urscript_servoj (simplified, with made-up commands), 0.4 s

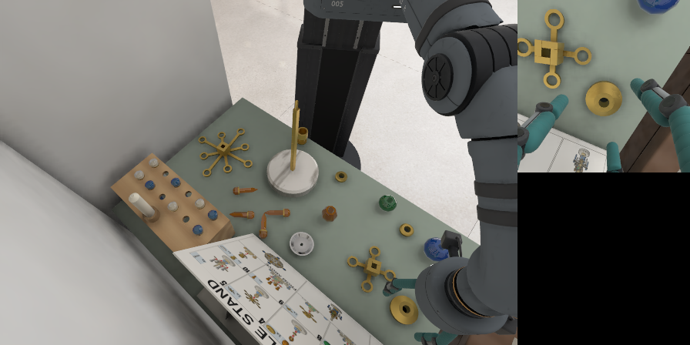R joints -15 -4 89 35 -17 65 -39, 682 211 61, 0 1 -100, -65 76 1, 88. Torso joints 890. Base. Camera 792 -32 706, -48 -17 -86, -21 97 -7
servoj([-0.2702, -0.0708, 1.5503, 0.6168, -0.3040, 1.1420, -0.6769])
rq_move(80)
set_torso([0.890])
set_base([0.000, 0.000, 0.0000])

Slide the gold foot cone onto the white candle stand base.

servoj([-0.2816, -0.0564, 1.6118, 0.5315, -0.3140, 1.1707, -0.6885])
set_base([0.000, 0.000, 0.0003])
